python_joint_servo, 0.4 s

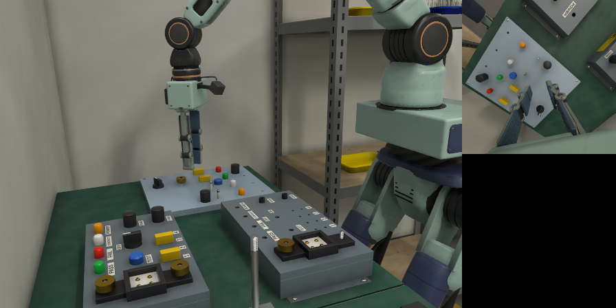R joints 2 40 -20 99 19 45 4, 519 -151 91, 0 0 -100, 58 81 0, 38. Torso joints 380. Base. Camera 713 704 348, -31 -91 -28, -94 33 -3
arm.servo_j([0.038, 0.694, -0.355, 1.727, 0.327, 0.783, 0.068])
arm.gripper.move(0.038)
torso.move(0.380)
base.move(0.000, 0.000, 0.000)

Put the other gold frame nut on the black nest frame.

arm.servo_j([0.260, 0.796, -0.238, 1.576, 0.237, 0.801, -0.398])
